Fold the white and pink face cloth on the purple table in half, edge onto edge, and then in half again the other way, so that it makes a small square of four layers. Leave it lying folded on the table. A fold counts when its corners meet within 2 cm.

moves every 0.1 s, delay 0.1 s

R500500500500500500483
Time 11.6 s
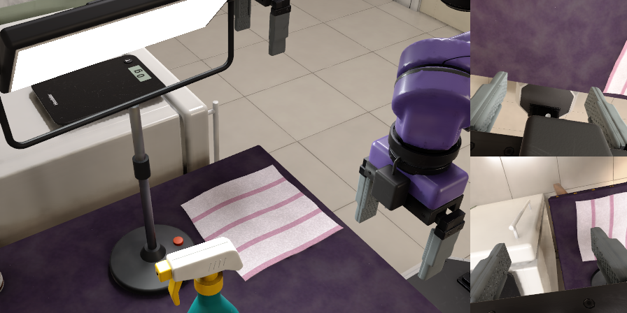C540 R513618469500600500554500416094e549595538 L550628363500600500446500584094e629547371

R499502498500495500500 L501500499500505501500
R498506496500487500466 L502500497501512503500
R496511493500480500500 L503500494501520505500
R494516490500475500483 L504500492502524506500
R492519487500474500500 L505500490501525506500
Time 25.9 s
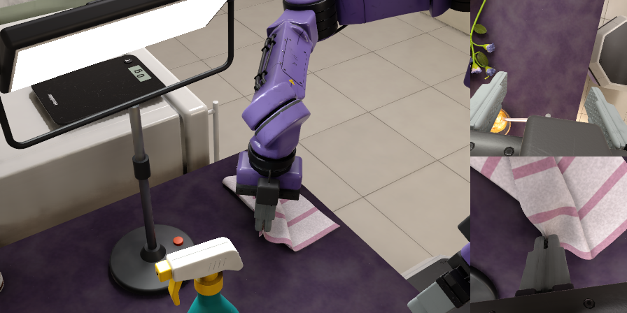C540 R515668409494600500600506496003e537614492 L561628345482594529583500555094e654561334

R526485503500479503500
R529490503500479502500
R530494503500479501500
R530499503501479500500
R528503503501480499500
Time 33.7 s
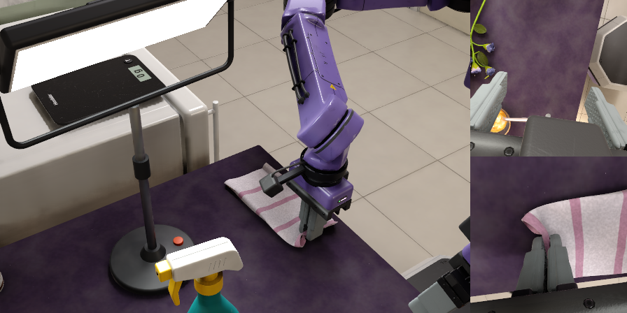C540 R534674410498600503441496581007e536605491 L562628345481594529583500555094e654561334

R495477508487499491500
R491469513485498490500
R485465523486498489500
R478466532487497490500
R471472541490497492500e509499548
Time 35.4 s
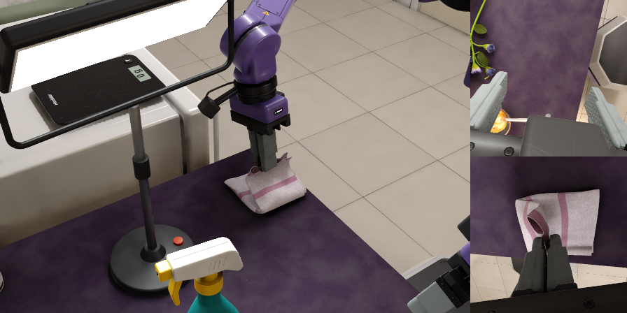C540 R516660435514598483438522575007e540603522 L561628345482594529583500555094e654561334

R489515516506499505500
R486522520509498508500
R487526518511498509500
R491526513511499509500
R495524507510499508515
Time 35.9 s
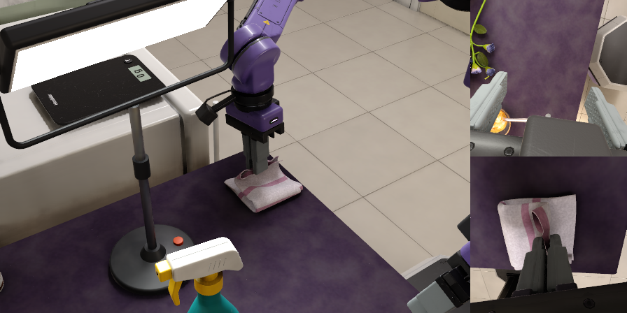C540 R512668441505600494435508575007e540603521 L561628345482594529583500555094e654561334

R497517504507500506500
hold
hold
hold
R498497503
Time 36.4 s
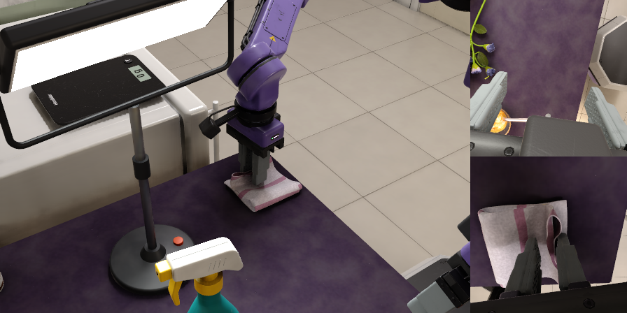C540 R511672442500600500435500576022e540604520 L561628345482594529583500555094e654561334

R495494506
R491493511
R488496514
R488501514
R490506512
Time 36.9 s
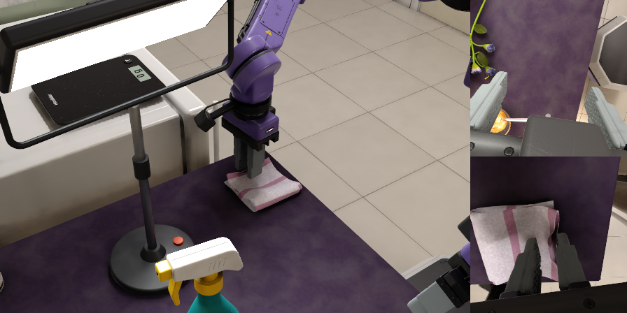C540 R508670445500600500434500576022e540603522 L561628345482594529583500555094e654561334

R494510508
R497513504
R499511502
R499505501
R500495500500498500500
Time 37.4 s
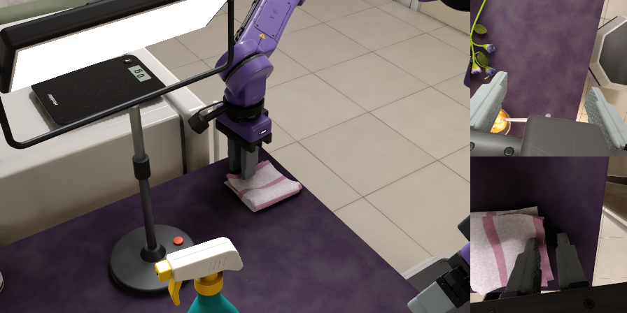C540 R506674447500600500435500576022e541604523 L562628345481594529583500555094e654561334

R500488500500495500500
R503480497500489500500
R507474495500482500500
R510478492500477500500
R511486492500473500536
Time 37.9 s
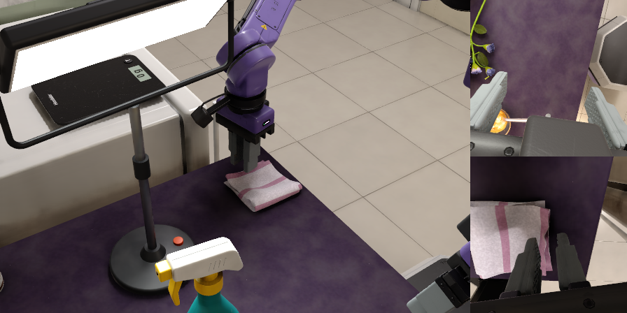C540 R508667446500600500423500564022e541601523 L561628345482594529583500555094e654561334

R508494494500463500500e498497498
R504498497500452500500e499498499
R501499499500442500500
R501499499500438500500
R501500499500436500500
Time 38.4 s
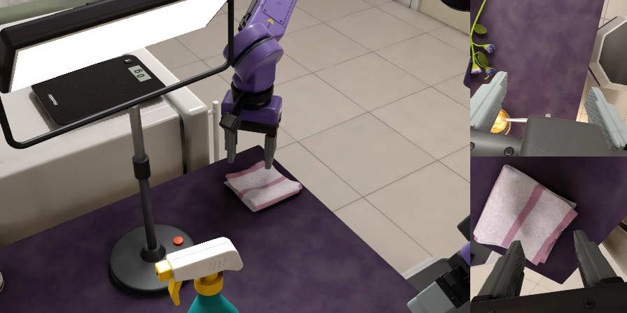C540 R510665445500600500400500507058e540599522 L561628345482594529583500555094e654561334

R501502500500438500500
R500508500500448500500
R500516500500461500500
R500521500500477500500
R500522500
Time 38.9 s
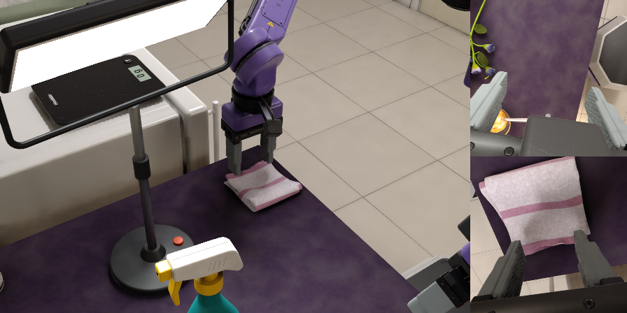C540 R510669445500600500417500444058e540598521 L561628345482594529583500555094e654561334

R500518501
R500514501
R500508500
hold
R500504500
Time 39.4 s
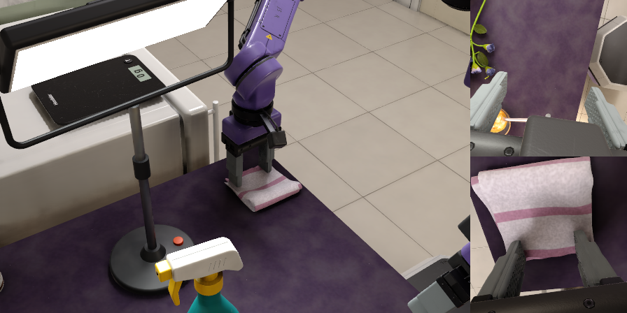C540 R510674445500600500419500441058e540600521 L562628345481594529583500555094e654561334

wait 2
R501491500
R503478500e502494505
R507463498e503490507
R513452496500500500536
R521449493
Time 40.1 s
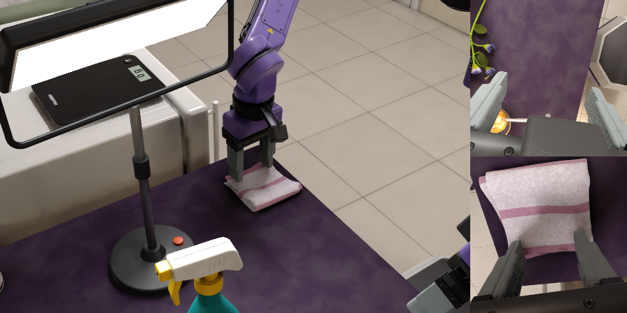C540 R511667444500600500419500441058e540597522 L561629345482594529583499555094e654561334

R528452491
R530461490
R529471491
R521482494
hold
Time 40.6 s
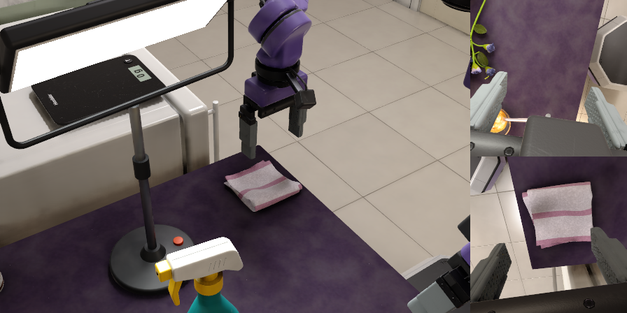C540 R521651441499600500419499441094e541592523 L561628345482594529583500555094e654561334

hold
hold
hold
hold
hold
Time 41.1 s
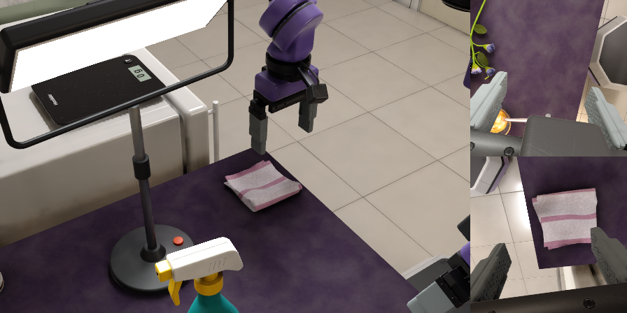C540 R523649441500600500419500441094e541592523 L561628345482594529583500555094e654561334

hold
hold
hold
hold
hold
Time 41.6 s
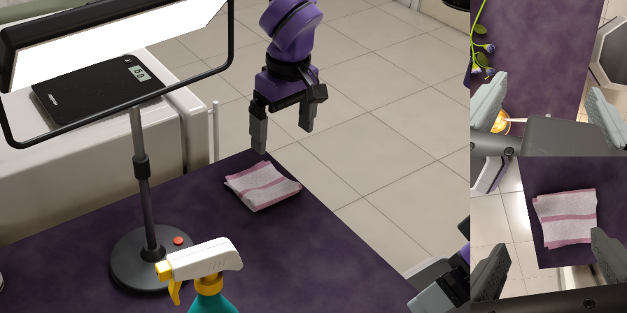C540 R523649441500600500419500441094e541592523 L561628345482594529583500555094e654561334

done
